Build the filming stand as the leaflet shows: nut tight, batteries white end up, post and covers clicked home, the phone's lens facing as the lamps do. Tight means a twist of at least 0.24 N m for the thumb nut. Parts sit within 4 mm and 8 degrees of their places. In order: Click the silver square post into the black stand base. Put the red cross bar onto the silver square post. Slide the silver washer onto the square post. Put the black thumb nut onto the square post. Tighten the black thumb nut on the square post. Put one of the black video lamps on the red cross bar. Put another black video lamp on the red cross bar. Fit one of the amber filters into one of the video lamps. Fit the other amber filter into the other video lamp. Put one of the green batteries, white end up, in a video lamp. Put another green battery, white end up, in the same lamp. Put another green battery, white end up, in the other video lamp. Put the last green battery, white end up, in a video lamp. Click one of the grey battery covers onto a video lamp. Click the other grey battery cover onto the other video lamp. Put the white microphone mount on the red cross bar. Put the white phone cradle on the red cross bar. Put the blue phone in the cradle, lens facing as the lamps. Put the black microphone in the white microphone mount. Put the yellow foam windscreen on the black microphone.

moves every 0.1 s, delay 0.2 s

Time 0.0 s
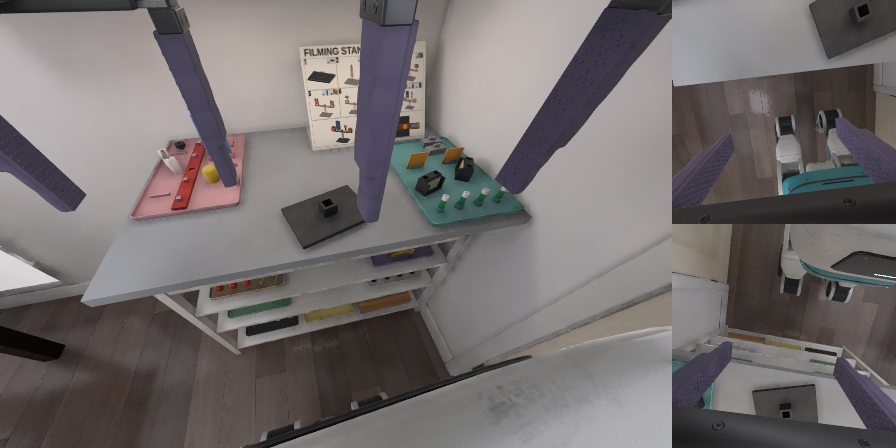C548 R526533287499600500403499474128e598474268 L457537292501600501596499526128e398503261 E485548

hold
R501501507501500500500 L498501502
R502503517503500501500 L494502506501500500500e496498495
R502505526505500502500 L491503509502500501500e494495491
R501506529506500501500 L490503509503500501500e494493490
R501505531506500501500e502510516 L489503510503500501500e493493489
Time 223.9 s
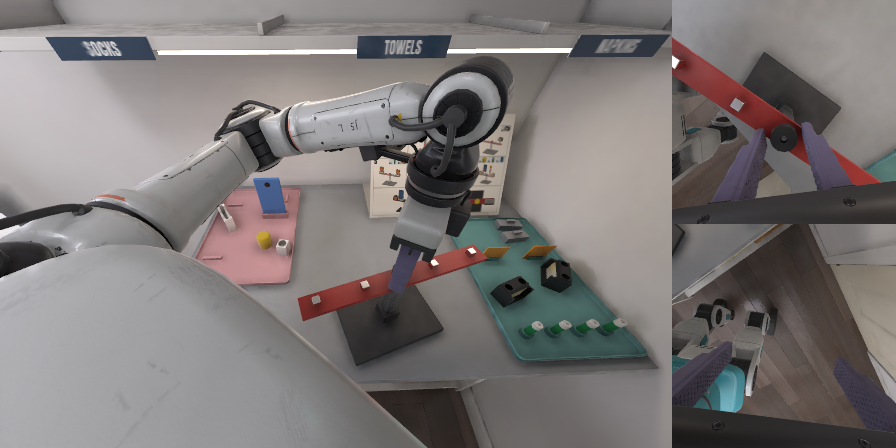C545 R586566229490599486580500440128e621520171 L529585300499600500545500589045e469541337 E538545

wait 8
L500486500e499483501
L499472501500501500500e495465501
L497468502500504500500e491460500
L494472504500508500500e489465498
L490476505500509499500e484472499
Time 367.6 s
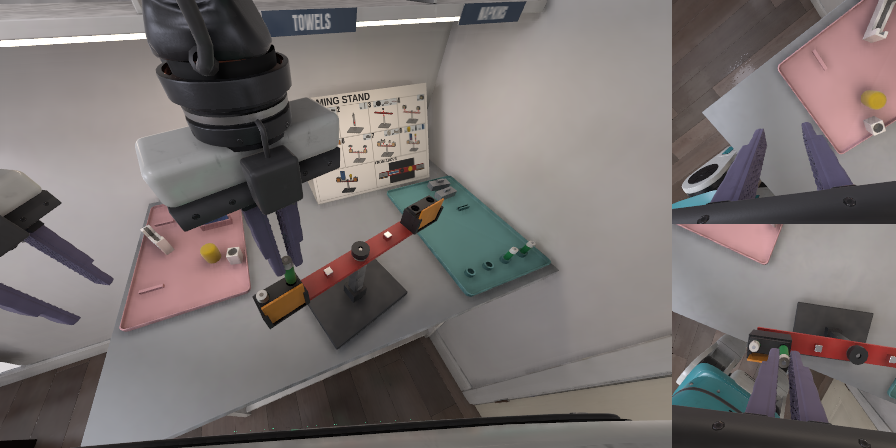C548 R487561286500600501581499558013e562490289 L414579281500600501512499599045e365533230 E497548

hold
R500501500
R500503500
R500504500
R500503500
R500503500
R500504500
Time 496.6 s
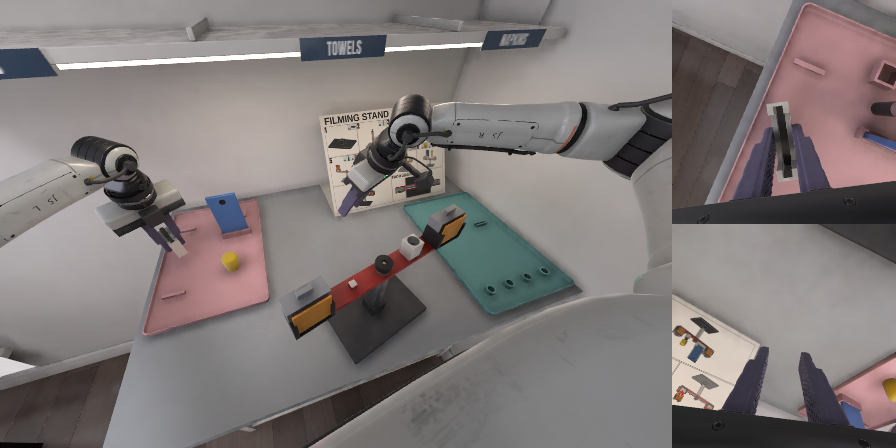C545 R510595359468591527433499426039e602530314 L398612340484598515565499576021e399543257 E475545

L518486474499511500500
L519487474499512499500
L518488478499512499500
L517488483499513500500
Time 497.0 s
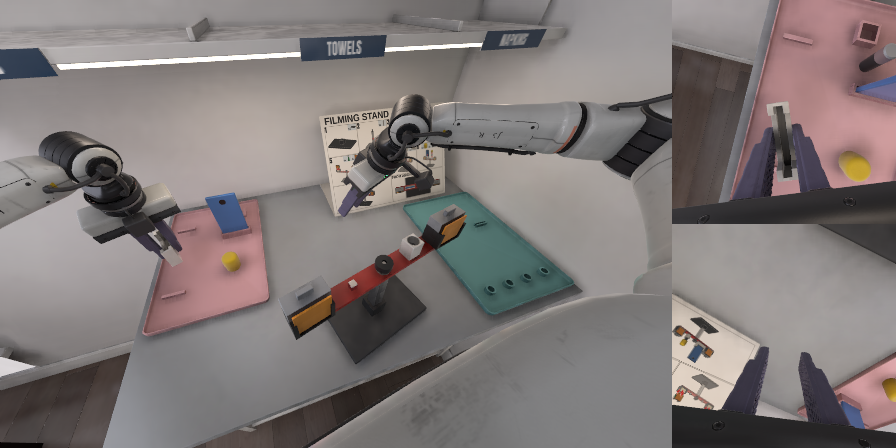C545 R510595359468591527433499426039e602530314 L405606329486597518577499564021e390541248 E475545

L518488486499513500500
L520488488499514500500
L521489489499514500500
L521489491500514499500
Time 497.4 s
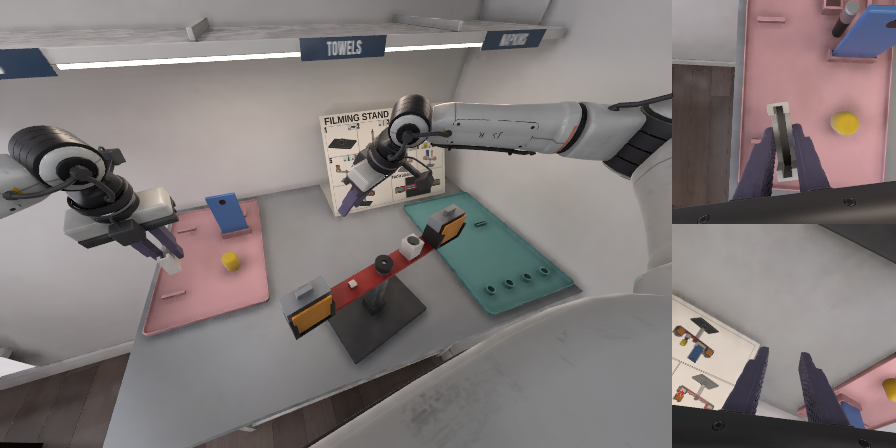C545 R510595359468591527433499426039e602531314 L413600322490597520588499547021e386539243 E475545

L523489492500515499500
L524490493500515500500
L525490494499515500500
L527490495499515500500
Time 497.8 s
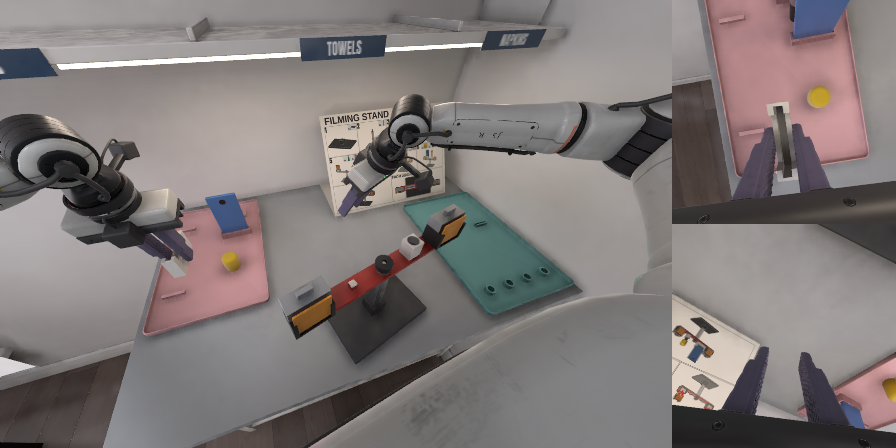C545 R510595359468591527433499426039e602530314 L423595318495597522597499526021e385537242 E475545

L528490497500515500500
L528491497500515500500
L527491497500515500500
L525492497500514499500
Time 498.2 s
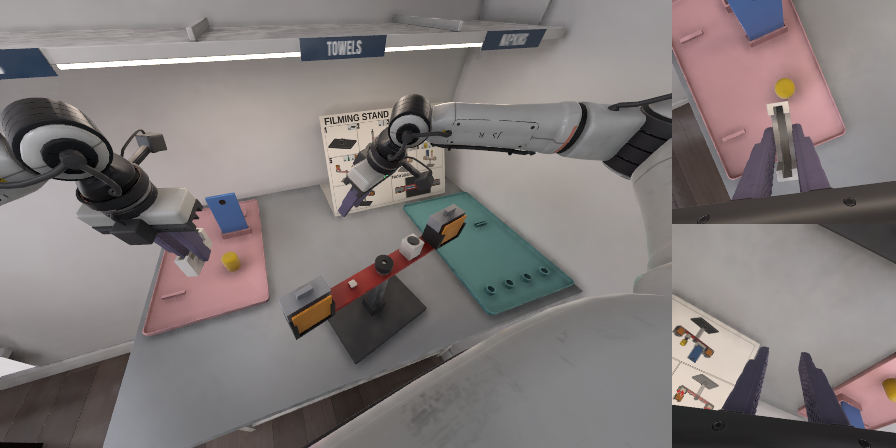C545 R510595359468591527433499426039e602530314 L435591316500598522600500503021e387535245 E475545

L516495498500509499500
hold
hold
hold
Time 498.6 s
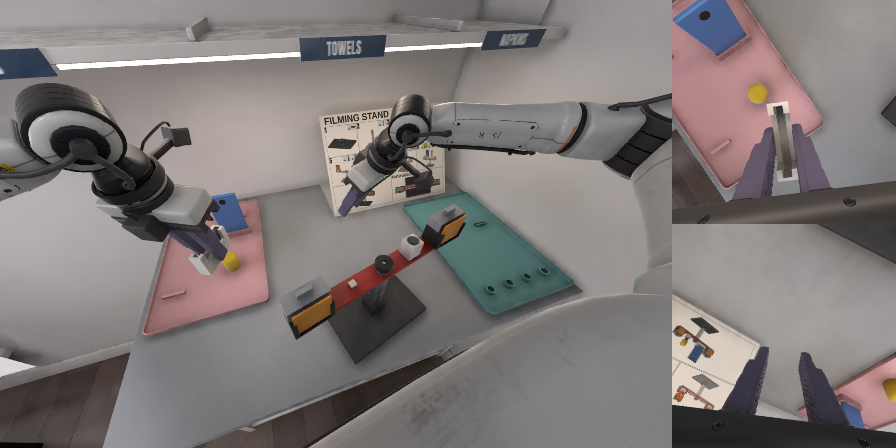C545 R510595359468591527433499426039e602530314 L443588315504598522599499486021e390534248 E475545

L512496498500506500500
L524491495500513500500
L529488495500515501500
L529488496500515501500
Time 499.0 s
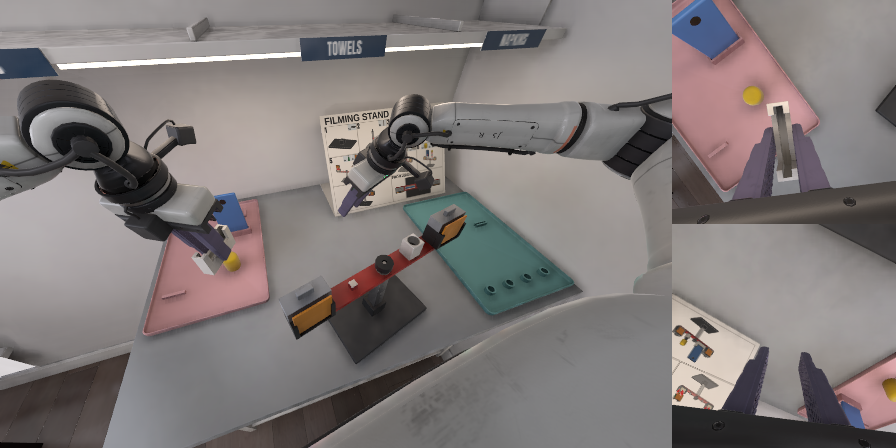C545 R510595359469591527433499426039e602530314 L447587315506598521598499480021e391533248 E475545

L528489496500515500500
L527490496499515499500
L527490498499514499500
L528490500500514500500
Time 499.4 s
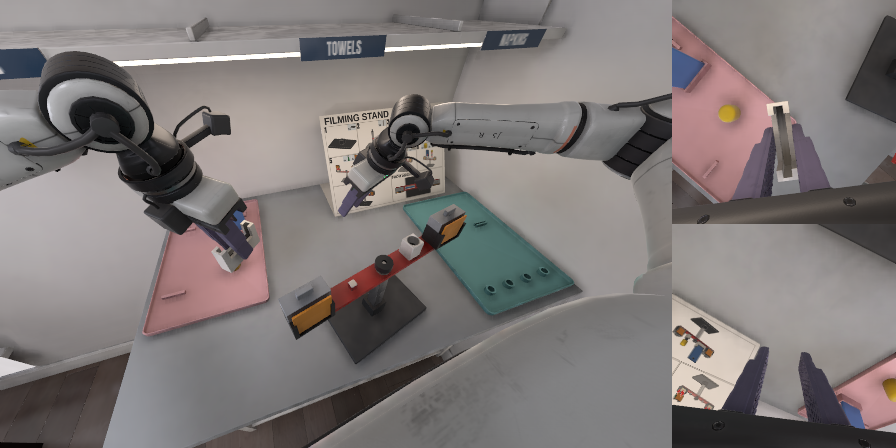C545 R510595359469591527433499426039e602530314 L460582313509598520591500458021e395531254 E475545

L529491500501514500500
L530493499501513500500
L529495498500513500500
L527497498500512500500
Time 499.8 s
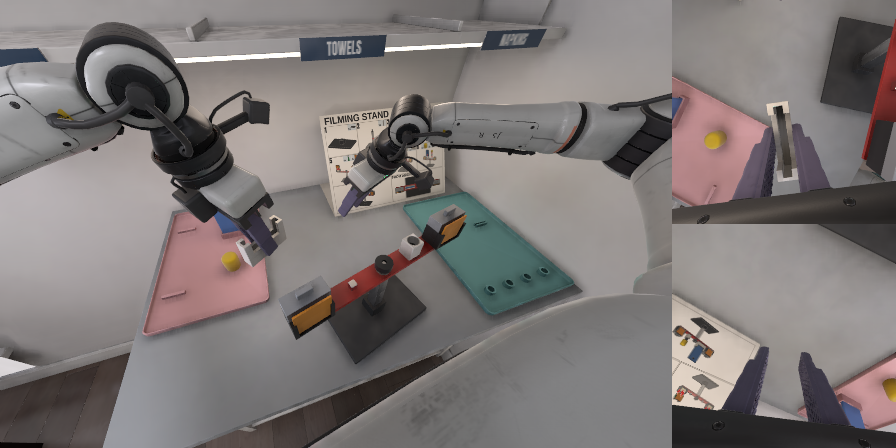C545 R510595359469591527433499426039e602530314 L472578313513598517580500439021e402529259 E475545

L526498497500511500500
L526499496500510500500
L526500495500508499500
L527501495500507499500
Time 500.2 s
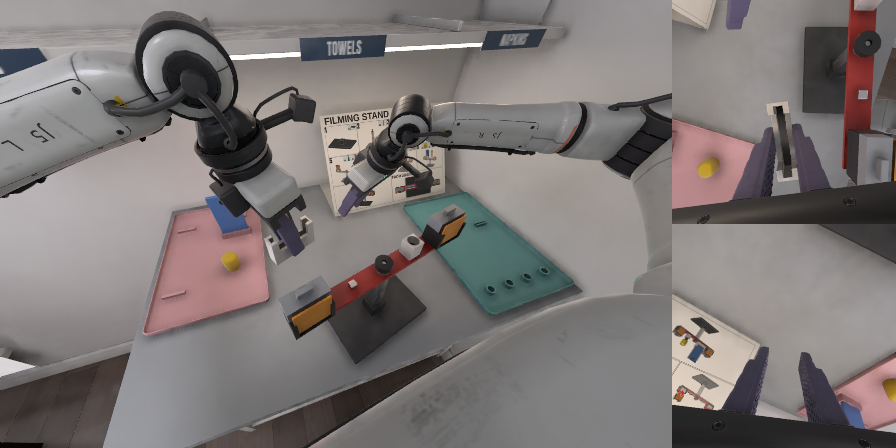C545 R510595359469591527433499426039e602530314 L486577311516598513566500425021e412528266 E475545

L526501494500506500500
L524500493500506500500
L522500493501505500500
L520500494501505500500
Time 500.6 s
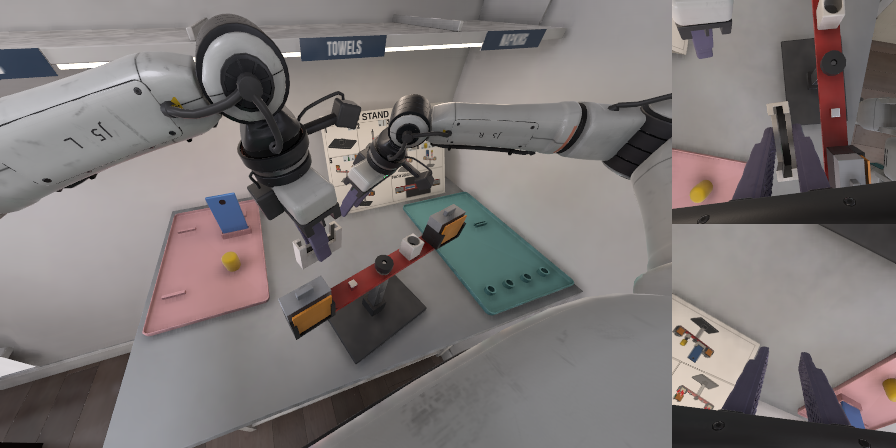C545 R510595359469591527433499426039e602530314 L496577309517598512559499419021e418527269 E475545

L512500497500503500500
L504500499
hold
hold
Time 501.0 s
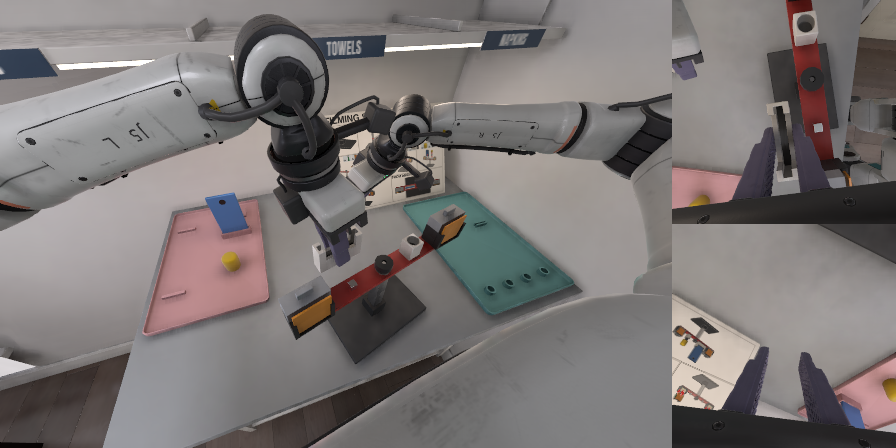C545 R510595359468591527433499426039e602530314 L503577307518598511554500416021e424527271 E475545

hold
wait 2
L502500497
L505500494
L507500491
